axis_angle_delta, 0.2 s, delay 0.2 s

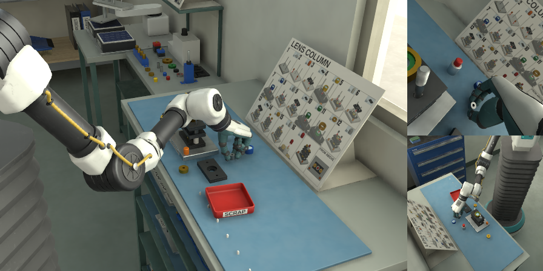R 528 -451 894, 0 0 -100, 81 -58 0, 14, tips 15 33 124, 24 62 126, 6 61 126, -11 43 56, -22 41 51. Base. Camera -526 -709 1593, 82 27 -51, 31 -95 1

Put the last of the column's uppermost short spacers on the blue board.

position: 0.0 0.0 0.0; gripper: 2.4; thumb: 0.0 -0.6 0.0; index: 0.0 0.5 0.0; middle: 0.0 0.5 -0.1; ring: 0.0 0.0 0.7; little: 0.0 -0.2 0.6
base: 0.0 0.0 0.0
